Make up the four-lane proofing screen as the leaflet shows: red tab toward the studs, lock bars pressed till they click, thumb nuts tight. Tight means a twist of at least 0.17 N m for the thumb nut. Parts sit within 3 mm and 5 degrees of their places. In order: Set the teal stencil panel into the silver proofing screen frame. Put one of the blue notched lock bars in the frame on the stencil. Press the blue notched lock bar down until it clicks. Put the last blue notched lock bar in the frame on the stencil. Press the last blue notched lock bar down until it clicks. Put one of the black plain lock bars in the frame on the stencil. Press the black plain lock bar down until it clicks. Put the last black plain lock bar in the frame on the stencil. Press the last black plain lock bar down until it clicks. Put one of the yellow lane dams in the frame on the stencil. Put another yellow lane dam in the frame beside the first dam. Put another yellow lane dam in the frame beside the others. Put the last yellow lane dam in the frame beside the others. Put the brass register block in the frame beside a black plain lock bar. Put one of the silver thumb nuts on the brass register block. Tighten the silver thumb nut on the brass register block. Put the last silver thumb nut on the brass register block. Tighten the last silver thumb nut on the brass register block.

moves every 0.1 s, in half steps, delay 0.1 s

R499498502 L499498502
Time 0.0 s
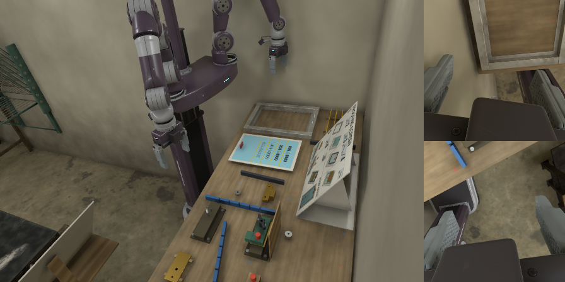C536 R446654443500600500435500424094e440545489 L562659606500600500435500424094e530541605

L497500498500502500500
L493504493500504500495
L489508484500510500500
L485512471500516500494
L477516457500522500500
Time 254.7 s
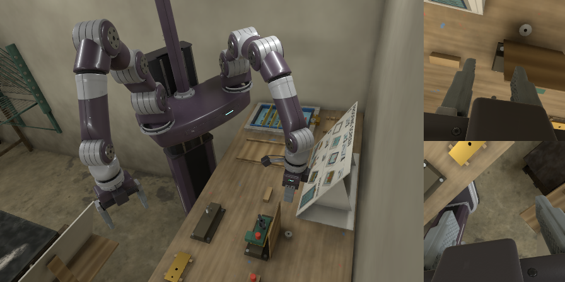C536 R418654385500600500419500442094e424543430 L537687417489599506461501408044e529580462

L490508444498502503500
L493506462
L495504478
L498502492
hold
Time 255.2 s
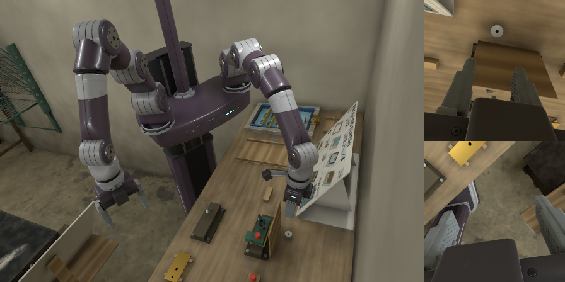C536 R418654385500600500419500442094e424543430 L535689405488599506460501408044e527591456

hold
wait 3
L502498504
L502498504500502500500
hold
hold
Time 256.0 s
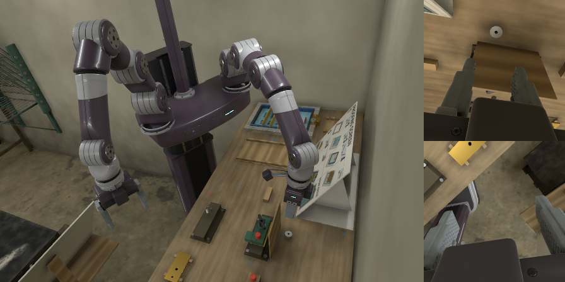C536 R418654385500600500419500442094e424543430 L536689405488599506459500409044e527591456

L501502503
L498508503498498499500
L498520503498498496500
L498530503497498493500
L498542503497496493500
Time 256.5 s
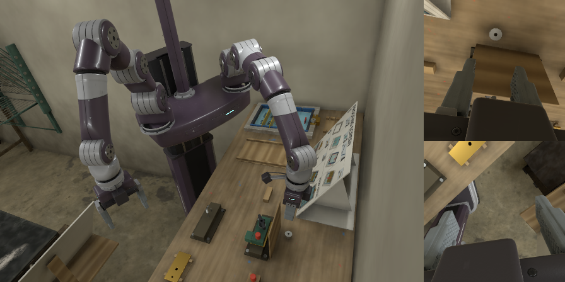C536 R418654385500600500419500442094e424543430 L535692405490599505460500408044e527593456

L498554503495496492500
L497558505496496491500
L498556506496496491500
L498548503495498492500
L499536502494498494500
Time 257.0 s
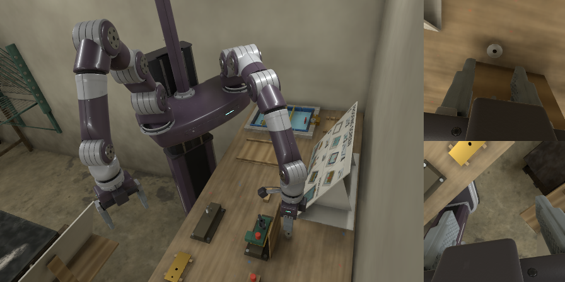C536 R418654385500600500419500442094e424543430 L535707405497600502464501407044e525602454

L499524502496498495500
L499514502
hold
hold
hold
hold
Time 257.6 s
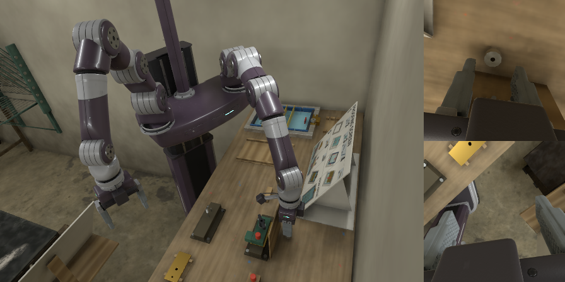C536 R418654385500600500419500442094e424543430 L534712405500600500464500407044e524606453

L501500503
L501502503
L500506504
L500508504500500500497
L500510504
L501510503498498499500
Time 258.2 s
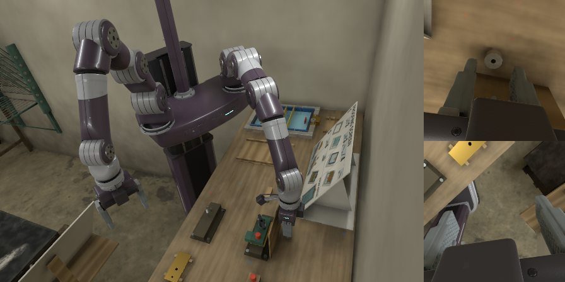C536 R418654385500600500419500442094e424543430 L534714405500600500464500407041e524607453

L501510503
L501510503
L501510503
L501508503
L499508502
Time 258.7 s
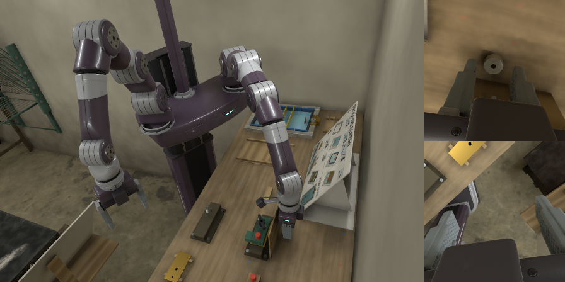C536 R418654385500600500419500442094e424543430 L534717405500600500465500406041e523610453

L501510503
L500510504500500500497
L501508503500500500497
L501508503
L500510504
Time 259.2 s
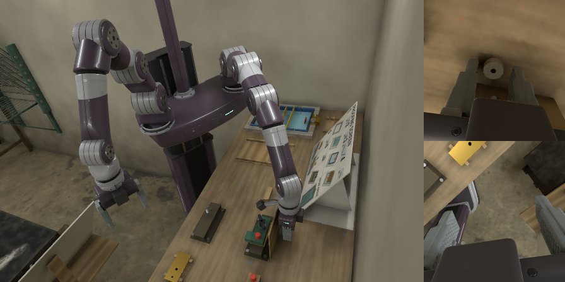C536 R418654385500600500419500442094e424543430 L534720405500600500465500406038e523613453

L501508503
L501508503498498499500
L502508504
L501506503
L501502503
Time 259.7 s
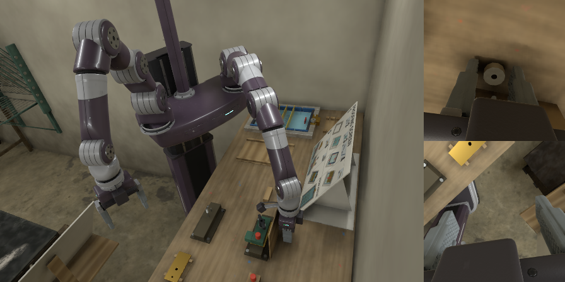C536 R418654385500600500419500442094e424543430 L534723405501600500466500406038e523616453

hold
hold
L501498503500500500462
hold
L499500502
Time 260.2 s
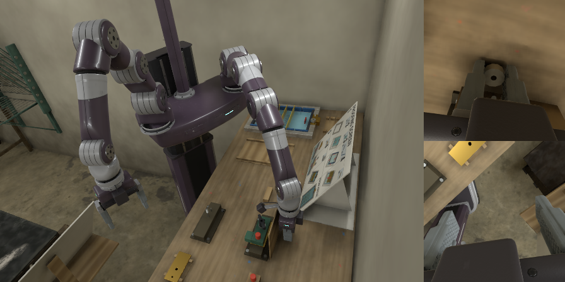C536 R418654385500600500419500442094e424543430 L534723405501600500466500406024e523617453

hold
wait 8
L499492502
L499480502
L501462503
L502444504
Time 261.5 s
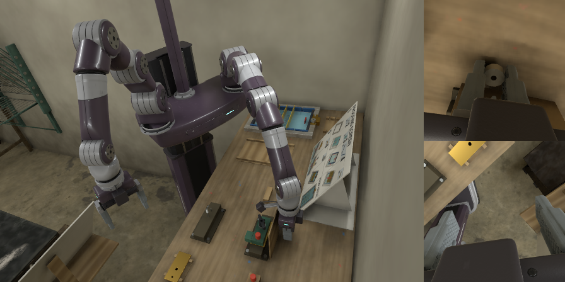C536 R418654385500600500419500442094e424543430 L534721405501600500466500406024e523615453

L503424502501500503500
L501412503
L501404506
L503406514502498501500
L512424536502494501500
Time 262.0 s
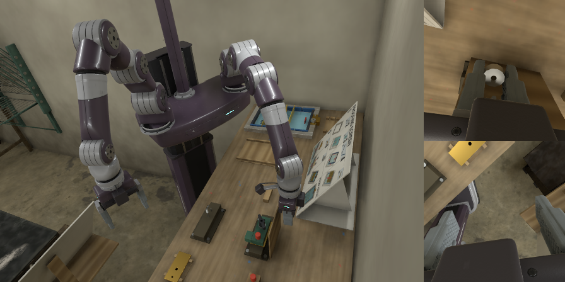C536 R418654385500600500419500442094e424543430 L534699405500600499466499406024e523596455

L521446563502490501500
L529472582502486501500
L532490591503486499500
L533498594503486499500
L533500594503486499500
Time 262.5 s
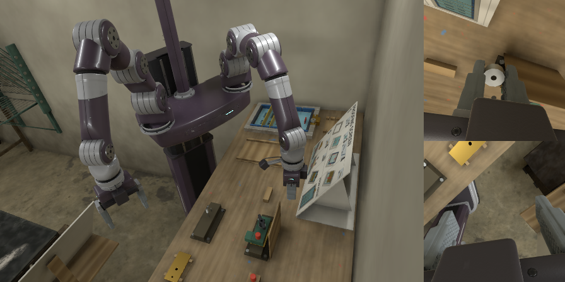C536 R418654385500600500419500442094e424543430 L541690424499600499476499403024e527578464

L533502594502484501500
L532500591500484500500
L532498591501484498500
L530498590503486499500
L529500592502486501500
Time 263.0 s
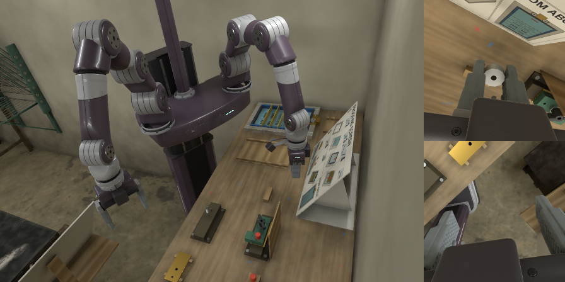C536 R418654385500600500419500442094e424543430 L549690448499600499490499401024e535570474

L530502595500484500500
L529502596501484498500
L530502595503486499500
L531502593503486499500
L534502592503484499500
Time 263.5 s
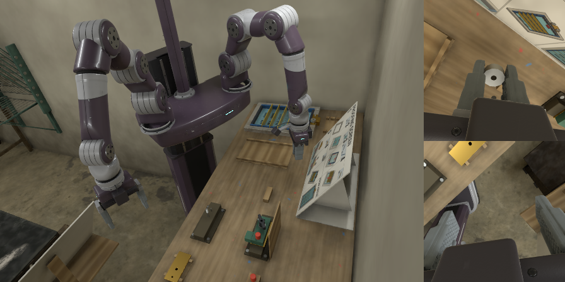C536 R418654385500600500419500442094e424543430 L557691473499600499503499400024e544566486

L535502594501484498500
L537502592500484500500
L539504588500484500500
L540506587503484499500
L540506587503484499500
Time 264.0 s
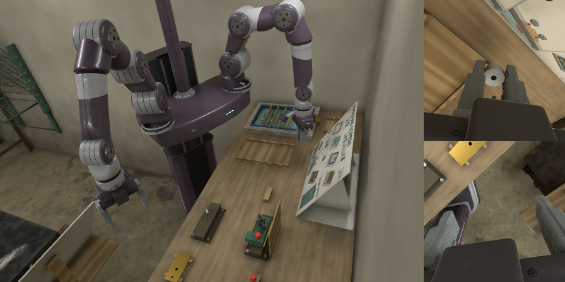C536 R418654385500600500419500442094e424543430 L567692496499600499518499402024e553566502

L540506590503484499500
L539504591501484498500
L537502592501484498500
L538502593501484498500
L539502591503484499500
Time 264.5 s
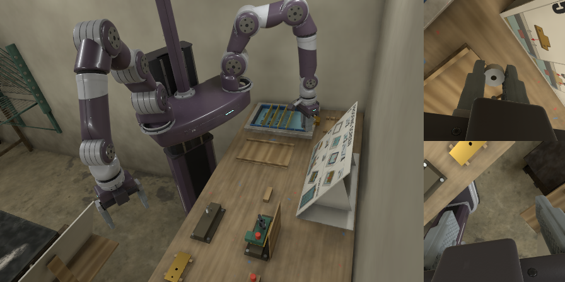C536 R418654385500600500419500442094e424543430 L577693520499600499532499405024e562567520

L540504590502484501500
L540504590502484501500
L539506591503484499500
L538506590501484498500
L538506590501484498500
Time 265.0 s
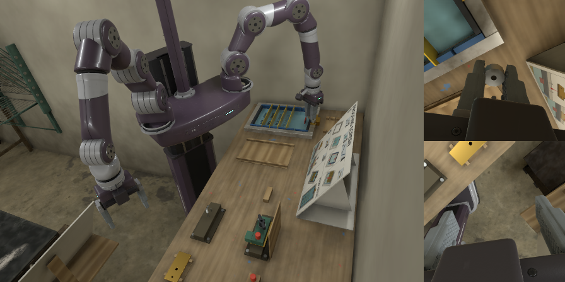C536 R418654385500600500419500442094e424543430 L588695543499600499546500411024e566571538

L540506590503484499500
L541506588503484499500
L541506585503484499500
L538512586501484498500
L534518581501486498500
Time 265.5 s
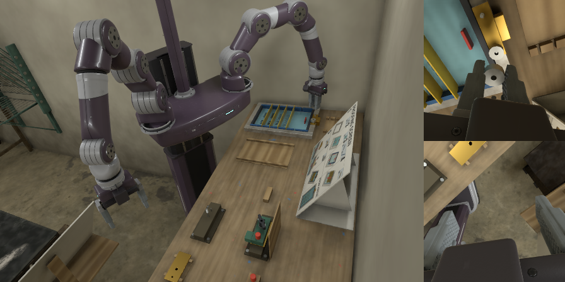C536 R418654385500600500419500442094e424543430 L599697566499600499558500419024e568577553

L523532557503490499500
L510544530
L501538513501498498500
L500522504
L497508501
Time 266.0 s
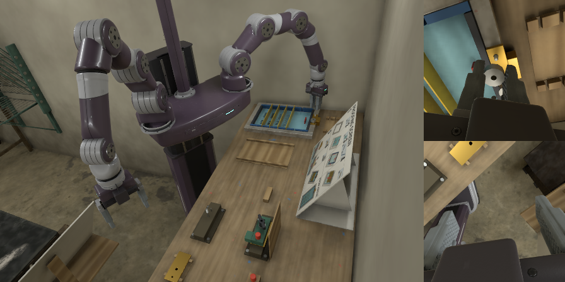C536 R418653385500600500419500442094e424543430 L603706577499600500563500422024e571589561

hold
hold
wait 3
L498500499
hold
L498498499
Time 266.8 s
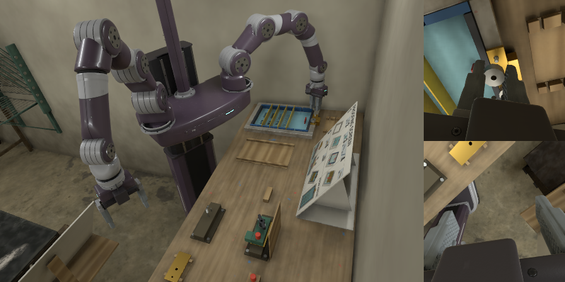C536 R418654385500600500419500442094e424543430 L603707577499600500563500422024e571590561

hold
hold
L498504499
L501512498
L501516498
L503514499
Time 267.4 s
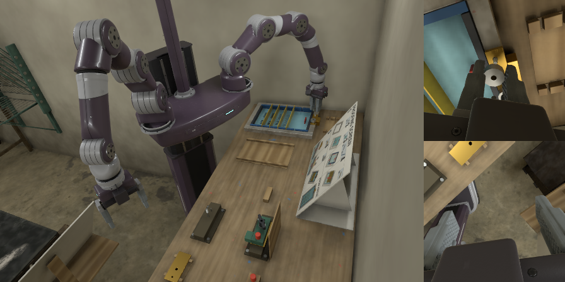C536 R418654385500600500419500442094e424543430 L603709577499600500563500422024e571591561

L501510498
L498506499
L498502499
L499502502
hold
